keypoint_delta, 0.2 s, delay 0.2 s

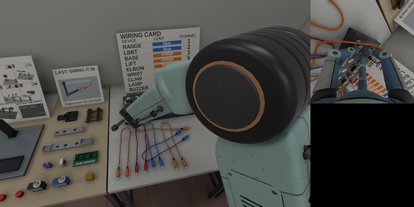R -116 539 465, -22 74 64, -19 -68 71, 13, tips 0 -18 146, 10 5 145, -11 8 146. Base. Camera 598, 0 72 70, 100 0 0

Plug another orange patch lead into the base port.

R500497502502499498506518481t500496501i492498496m507498497
